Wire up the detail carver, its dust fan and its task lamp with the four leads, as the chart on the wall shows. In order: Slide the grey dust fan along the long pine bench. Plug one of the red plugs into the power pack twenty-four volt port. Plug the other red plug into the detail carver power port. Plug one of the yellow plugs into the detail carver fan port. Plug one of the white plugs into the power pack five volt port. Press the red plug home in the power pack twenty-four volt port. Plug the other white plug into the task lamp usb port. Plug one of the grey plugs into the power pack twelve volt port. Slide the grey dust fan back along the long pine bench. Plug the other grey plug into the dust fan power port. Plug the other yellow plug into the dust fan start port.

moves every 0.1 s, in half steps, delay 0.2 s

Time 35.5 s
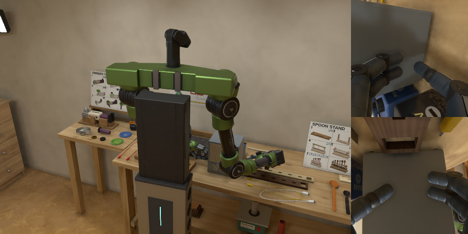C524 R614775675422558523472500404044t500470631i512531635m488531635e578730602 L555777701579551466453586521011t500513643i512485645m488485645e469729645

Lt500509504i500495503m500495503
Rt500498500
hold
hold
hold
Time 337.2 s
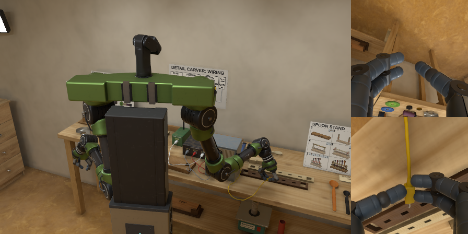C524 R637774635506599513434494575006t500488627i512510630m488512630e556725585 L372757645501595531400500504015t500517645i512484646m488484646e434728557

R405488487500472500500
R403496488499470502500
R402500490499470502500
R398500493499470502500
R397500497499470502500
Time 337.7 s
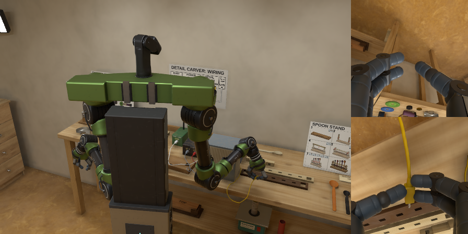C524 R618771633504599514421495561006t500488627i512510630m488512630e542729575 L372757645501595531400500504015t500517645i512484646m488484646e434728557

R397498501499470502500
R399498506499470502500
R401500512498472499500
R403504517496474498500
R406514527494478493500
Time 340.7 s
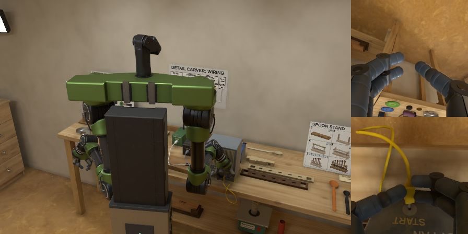C524 R579782649508600506404505529006t500488627i512510630m488512630e532731568 L372757645501595531400500504015t500517645i512484646m488484646e434728557

hold
R498500499
hold
R499498502
R500498504
R503498508
R503498508
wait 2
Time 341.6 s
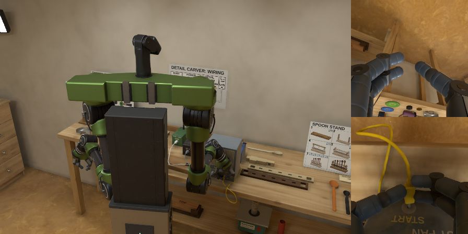C524 R579782650508600506404506529006t500488627i512510630m488512630e533731568 L372757645501595531400500504015t500517645i512484646m488484646e434728557

hold
hold
R503498503
R503498508
R504498511
R503498512
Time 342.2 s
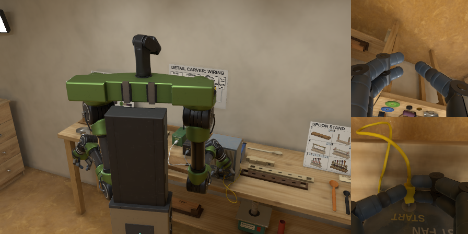C524 R579782650508600506404505529006t500488627i512510630m488512630e533731570 L372757645501595531400500504015t500517645i512484646m488484646e434728557

R505500513
R505500513
R505500513
R505498513
R505498513
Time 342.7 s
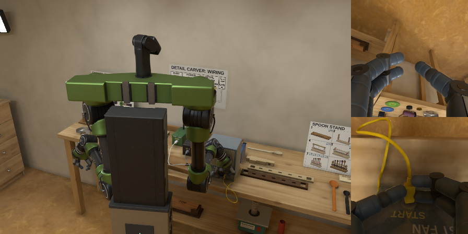C524 R580782652507600506404506529006t500488627i512510630m488512630e534730571 L372757645501595531400500504015t500517645i512484646m488484646e434728557

hold
hold
hold
hold
R503498508
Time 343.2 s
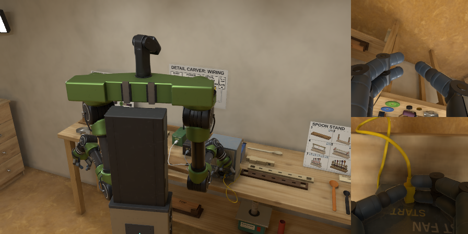C524 R580782653508600506404506529006t500488627i512510630m488512630e534730572 L372757645501595531400500504015t500517645i512484646m488484646e434728557

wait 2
R502498505
R499498502
R499498497
R498498495
hold
R498498495
hold
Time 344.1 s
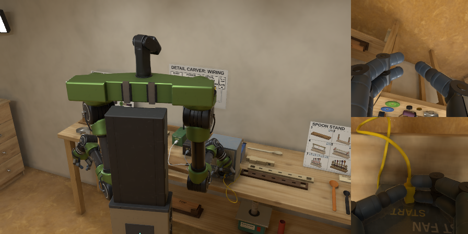C524 R580782653508600506404505529006t500488627i512510630m488512631e534730572 L372757645501595531400500504015t500517645i512484646m488484646e434728557

hold
Rt500507497i500494497m500492496
R499498497t500501499i500500498m500499498
Rt500493502i500507500m500506500
Rt500491502i500510500m500508500
Rt500491502i500509501m500508500
Rt500496501i500505501m500504500
hold
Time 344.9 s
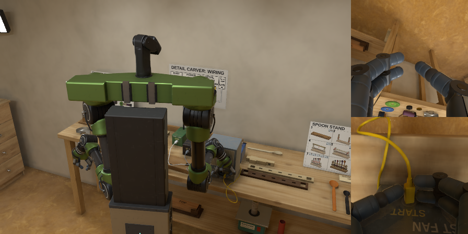C524 R580782652507600506404505529019t500481629i512517630m488518631e534730571 L372757645501595531400500504015t500517645i512484646m488484646e434728557

hold
R499480497
R497462492t500496500i500504500m500504500
R490440478508500501500
R484428462515500505500i500504500
R475424443523502508500t500494500i500506500m500506500
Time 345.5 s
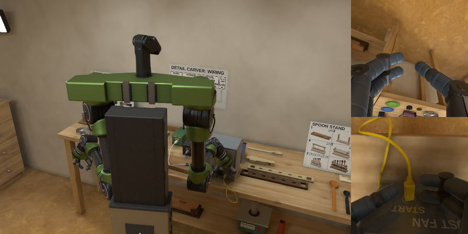C524 R580779652508600506404505529028t500477629i512522631m488522631e533731570 L372757645501595531400500504015t500517645i512484646m488484646e434728557

R467426429526502509500t500496500i500504500m500504500
R461426424527502507500t500489505i500511505m500511505
R457424429527500503500t500497500i500504500m500504500
R450420439526500500500t500491508i500510508m500510508
R444418448523500497500i500506506m500506506
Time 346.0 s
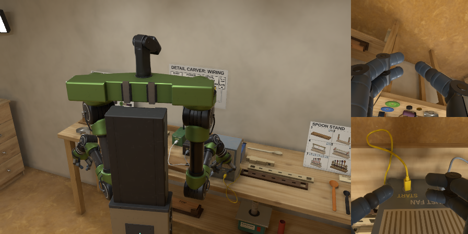C524 R574764641503597522405497530047t500467632i512531634m488531633e527730552 L372757645501595531400500504015t500517645i512484646m488484646e434728557

R448428460519500497500t500486512i500509511m500509511
R458442471514500497500i500506507m500506507
R473464482t500493506i500508506m500508506
Rt500497502
hold
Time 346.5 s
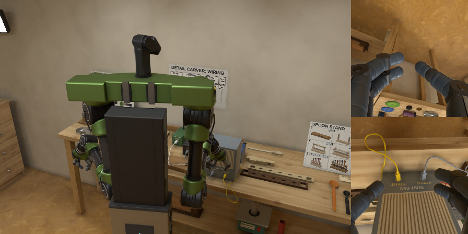C524 R565751633505593535405494529072t500454644i512543644m488543644e525728540 L372757645501595531400500504015t500517645i512484646m488484646e434728557

Ri500501500
hold
hold
Lt500509500i500491500m500491500
Lt500518500i500483500m500483500
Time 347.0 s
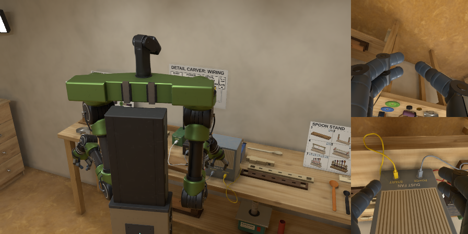C524 R563749632505593537405494529080t500451646i512548647m488548647e526727538 L372757645501595531400500504015t500517645i512484646m488484646e434728557

Lt500524500i500476500m500476500
Lt500524500i500475500m500475500
Li500483500
hold
hold
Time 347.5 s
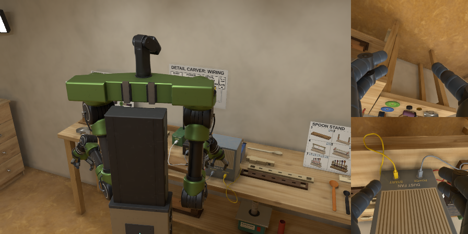C524 R563749632505593537405494529080t500451646i512548647m488548647e526727538 L372757645501595531400500504069t500544646i512458647m488458647e434728557

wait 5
L503500499
hold
hold
hold
hold
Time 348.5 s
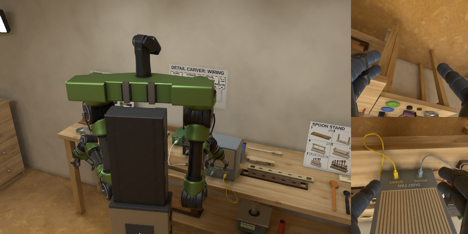C524 R563749632505593537405494529080t500451646i512548647m488548647e526727538 L372758645501595531400500504079t500549645i512452647m488452647e434728556

hold
hold
hold
hold
hold
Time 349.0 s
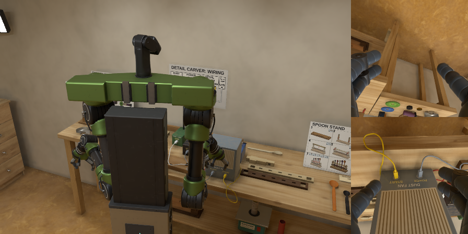C524 R563749632505593537405494529080t500451646i512548647m488548647e526727538 L372758645501595531400500504079t500549645i512452647m488452647e434728556

hold
hold
hold
hold
hold
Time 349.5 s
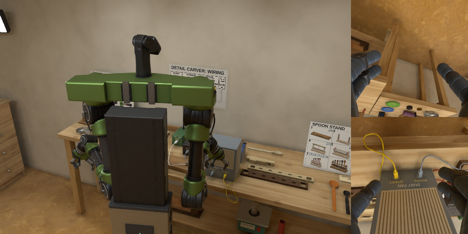C524 R563749632505593537405494529080t500451646i512548647m488548647e526727538 L372758645501595531400500504079t500549645i512452647m488452647e434728556

done
